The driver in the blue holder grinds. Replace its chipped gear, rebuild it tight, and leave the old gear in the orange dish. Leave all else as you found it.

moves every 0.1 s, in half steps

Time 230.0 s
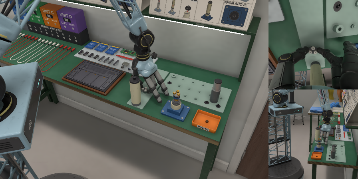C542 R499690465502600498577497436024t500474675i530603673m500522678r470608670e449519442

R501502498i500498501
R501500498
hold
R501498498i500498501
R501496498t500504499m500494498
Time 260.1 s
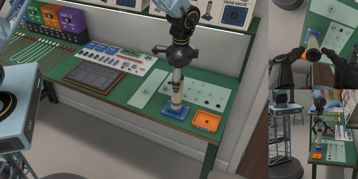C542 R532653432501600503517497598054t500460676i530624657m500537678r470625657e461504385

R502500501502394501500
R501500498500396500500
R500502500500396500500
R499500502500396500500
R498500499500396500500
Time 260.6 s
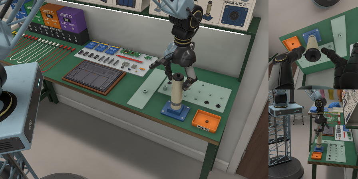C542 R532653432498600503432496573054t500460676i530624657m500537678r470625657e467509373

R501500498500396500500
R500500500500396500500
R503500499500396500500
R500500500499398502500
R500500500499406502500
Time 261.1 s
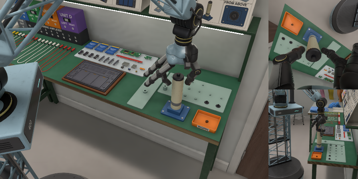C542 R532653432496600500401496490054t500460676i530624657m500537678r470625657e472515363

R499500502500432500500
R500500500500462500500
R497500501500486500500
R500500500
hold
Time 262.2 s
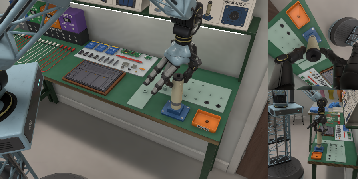C542 R532653432496600498409496458042t500466676i530624657m500531678r470625657e474518360

Rt500511497i500495505m500483495r500497503
R500500500500504500500t500520493i500493506m500469488r500493506
R500500500500524500500t500526491i500493506m500462484r500491507
R500500500500550500500i500492506r500492506e493490508
R500498500500576500500t500526491i500492506m500462484r500492506
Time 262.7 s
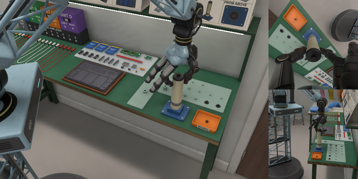C542 R532653432496600499402496480038t500468675i530615665m500529677r470615665e474517361

R500500500500594500500t500525491i500492506m500463484r500492505
R498500499500604500500t500525492i500492505m500463485r500492505
R497498501500606500500t500524492i500494504m500464485r500492505
R498498499500604500500r500492505
R500500500500604500500i500496502m500465486r500492505
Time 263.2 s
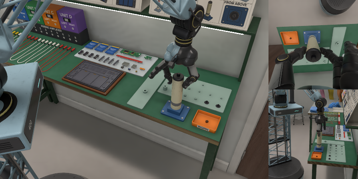C542 R532653432497600503423496564038t500468675i530606671m500529677r470603673e469511369

R499498502500604500500
R499498502500604500500
R499498502500604500500t500523492i500496502r500499500
R499498502500604500500i500496502m500466486
R500498500500604500500i500496502
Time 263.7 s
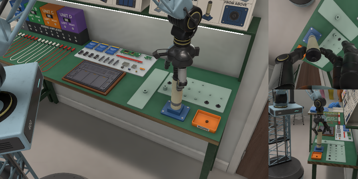C542 R532653432500600504504496600038t500468675i530599675m500529677r470598675e463505381

R500498500498604499500i500497501r500498501
R499498502498604499500
R499498502500604500500i500497501r500497501
R500498500500604500500
R500498500500604500500
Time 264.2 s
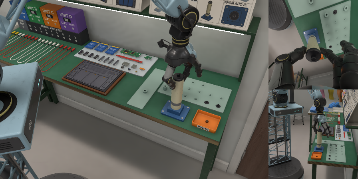C542 R532653432503600502582496558038t500468675i530596676m500529677r470595676e457502393

R499500502498604499500
R500500500498606499500
R500498500500606500500
R500498500500604500500
R500498500500604500500
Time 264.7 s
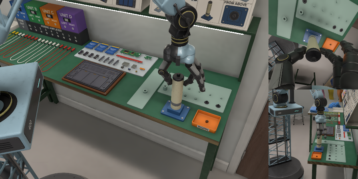C542 R532653432504600499595496470038t500468675i530595676m500529677r470595676e452502407

R500498500498604499500
R500498500498604499500
R500498500500604500500
R500500500500604500500
R500500500500606500500
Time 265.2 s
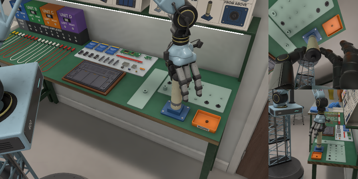C542 R532653432501600496534496406038t500468675i530595676m500529677r470595676e448504420

R500498500500608500500
R500500500500608500500
R500498500500608500500
R500500500500610500500
R500500500499610502500
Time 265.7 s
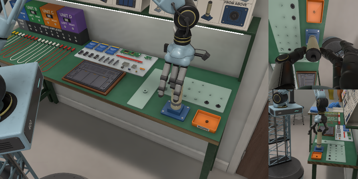C542 R532653432498600497443496418038t500468675i530595676m500529677r470595676e445509432

R500500500499608502500
R500500500500608500500
R500500500498600499500
R500500500498572499500
R500500500500540500500
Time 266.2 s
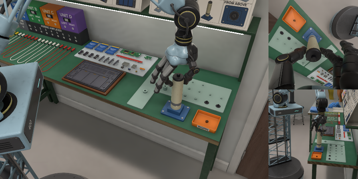C542 R532653432496600499402496483038t500468675i530595676m500529677r470595676e443514442

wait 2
Rt500522493m500467487r500499500
Rt500511497m500483495
Rt500499500m500499500r500501500
Rm500501500r500501500
hold
Rt500499500
R500500500500496500500m500501500
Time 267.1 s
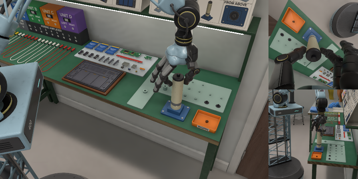C542 R532653432496600500401496486042t500466675i530595676m500531678r470595676e443515442

R500500500500476500500t500495500i500504498m500505500r500503498
R500498500500450500500t500493500i500515492m500507500r500516491
R500498500500422500500t500495500i500520489r500520489
R499498497500404500500i500519488m500502500r500519488
R501500498500396500500i500513490r500514490
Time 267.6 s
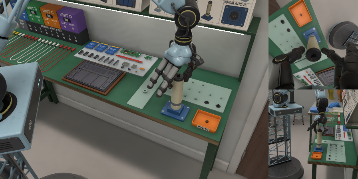C542 R532653432497600498419496441054t500460675i530615665m500538678r470616665e444512437

R501500498500392500500i500506495r500505495
R500498500500392500500i500508493r500507494
R498498499500392500500t500500501i500507494r500505496
R500498500500394500500
R500500500500396500500i500503497r500505496
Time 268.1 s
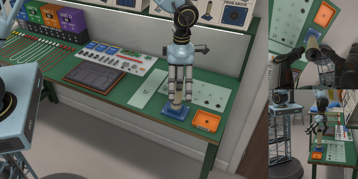C542 R532653432500600495501495400055t500460676i530623658m500537678r470622660e447506426

R500500500502396501500
R500498500502396501500
R501498498500396500500i500503497
R498500499500396500500r500502498
R497500501502396501500
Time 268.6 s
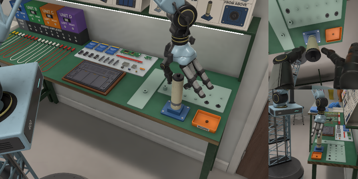C542 R532653432503600497580495440054t500460676i530622660m500537678r470623659e450503414

R500500500502396501500
R503500499500396500500
R500500500500396500500r500503497
R497498501500394500500
R498498499502394501500
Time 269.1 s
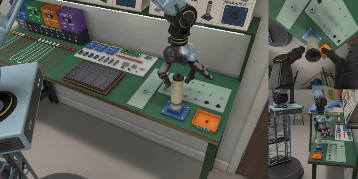C542 R532653432504600500596496527054t500460676i530622659m500537678r470623659e454501401

R501500498502396501500
R501500498499396502500
R501500498500396500500
R500500500500396500500
R501500498502396501500
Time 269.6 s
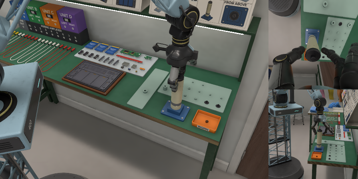C542 R532653432502600503537496593054t500460676i530622659m500537678r470622659e460503387

R501500498499396502500
R501500498500396500500
R500500500500394500500
R498500499502394501500
R500500500502396501500
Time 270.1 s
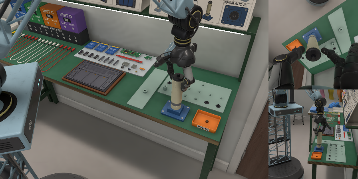C542 R532653432498600503448496585054t500460676i530622659m500537678r470622659e466507375

R500502500500396500500
R500500500500396500500
R500500500500396500500
R501500498500396500500
R500500500500398500500
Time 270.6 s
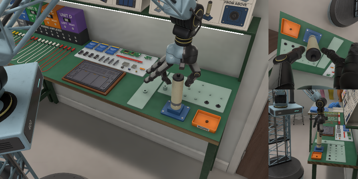C542 R532653432496600501401496510054t500460676i530622659m500537678r470622659e471514364

R499500502500404500500
R500500500500430500500
R501500498500460500500
R499500502500484500500
hold
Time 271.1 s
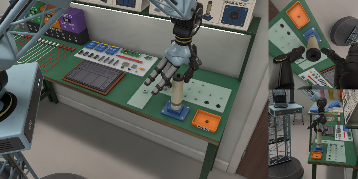C542 R532653432496600499409496458054t500460676i530622659m500537678r470622659e474518359

hold
hold
Rt500504500i500503497m500498501r500502498
R498500499t500507500m500494501
Rt500506500m500491500
Rt500506500i500503497m500494500r500503497
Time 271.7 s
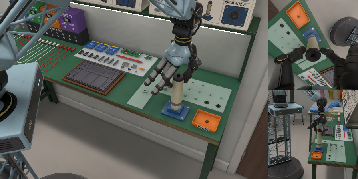C542 R532653432496600499409496458045t500464676i530622660m500532678r470621660e474518359

Rt500501500m500498500
R500500500500504500500t500511497i500501499m500486496r500502498
R500500500500524500500t500520493i500498501m500471489r500498501
R500500500500550500500t500526490i500495504m500463484r500495504
R500498500500576500500t500524492i500493505m500466486r500493505
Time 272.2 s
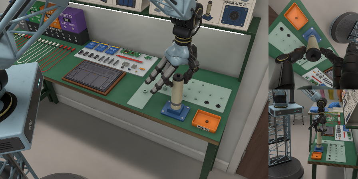C542 R532653432496600499404496474039t500467675i530616665m500529678r470616665e473516361

R498498499500594500500t500524492i500495504m500465486r500495504
R498498499500604500500i500497502m500466486r500497502
R498498499500606500500
R500498500500604500500
R500498500500604500500t500523493i500501499m500467487r500501499
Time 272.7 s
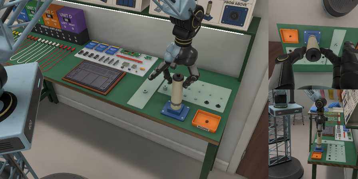C542 R532653432497600503418496557039t500467675i530606671m500529678r470606671e468510370

R500498500500604500500
R500498500500604500500
R500498500500604500500
R499498502500604500500
R499498502500604500500
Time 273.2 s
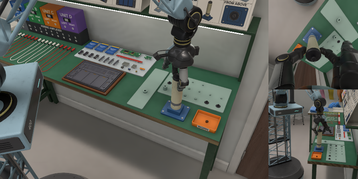C542 R532653432500600504495496600039t500467675i530603673m500529678r470603673e463505381

R499498502500604500500
R499498502500604500500
R499498502500604500500t500522493m500468488
R499498502500604500500
R499498502500606500500
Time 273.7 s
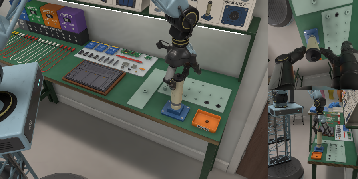C542 R532653432503600503576496565039t500467676i530603673m500529678r470603673e457502394

R499498502500606500500
R500498500498604499500
R500498500498604499500
R500498500500604500500
R500498500500604500500
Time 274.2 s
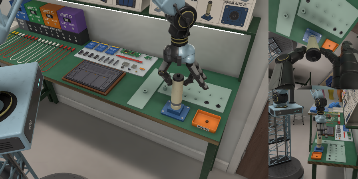C542 R532653432504600499598496479039t500467676i530603673m500529678r470603673e452502408

R500498500500604500500e487508546
R500498500500604500500
R500498500500604500500
R500498500500604500500t500521493i500505497m500469488r500505497
R500498500497606501500
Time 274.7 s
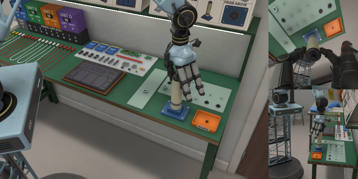C542 R532653432502600497543496410039t500467676i530603673m500529678r470603673e448504420

R500498500499608502500
R500498500500608500500
R500498500500608500500
R500498500498594499500
R500498500500572500500
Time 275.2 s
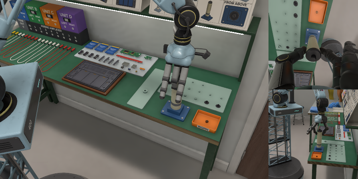C542 R532653432498600497454496411039t500467675i530608670m500529678r470608671e446509432

R500498500500552500500
R500498500500538500500
R500498500500530500500
R498498499500524500500
R500498500500516500500t500520494
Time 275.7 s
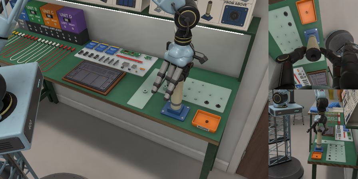C542 R532653432497600498428496431038t500468675i530608670m500529678r470608671e445511435

R500498500
Rm500470488
Rt500519494m500470489
R500498500500504500500
hold
Rt500514496m500477492
Rt500505499m500492498
R498498499500502500500t500499500m500500501
Rm500501500
Rt500499500
Rm500500499
R501498498t500498500m500502500
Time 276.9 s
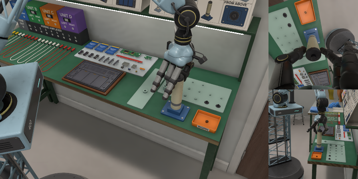C542 R532653432497600497426496433043t500466676i530608670m500531678r470608671e444511436

R501488498t500493500i500506496m500507500r500506496
R501472498t500488500i500507495m500511500r500507495
R500446500t500487500m500512500
R501424498t500488500i500506496m500512500r500506496
R498408495t500489500i500505496m500511500r500505496
